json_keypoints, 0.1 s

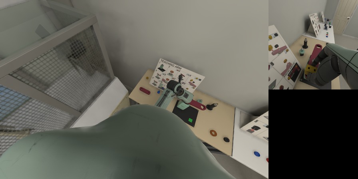R 528 -294 180, 40 -11 -91, -31 -95 -2, 11, tips 20 36 149, 21 77 150, 8 54 76, -13 51 67. Base. Head 16 60. Camera 94 18 873, 48 13 -87, 27 -96 0
{"arm": {"points": [480.3, -280.5, 289.2, 533.2, -279.6, 180.4, 523.8, -308.7, 179.9], "thumb": [20.2, 36.1, 148.6], "index": [21.2, 77.3, 150.0], "middle": [8.5, 54.1, 75.9], "ring": [-13.5, 51.3, 67.3]}, "base": [0.0, 0.0, 0.000], "head": [0.274, 1.049]}

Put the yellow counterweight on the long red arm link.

{"arm": {"points": [480.2, -280.6, 289.1, 533.8, -277.3, 180.3, 522.9, -311.2, 179.7], "thumb": [20.7, 30.5, 148.6], "index": [20.7, 82.3, 150.0], "middle": [8.5, 53.7, 77.9], "ring": [-13.4, 50.8, 69.3]}}
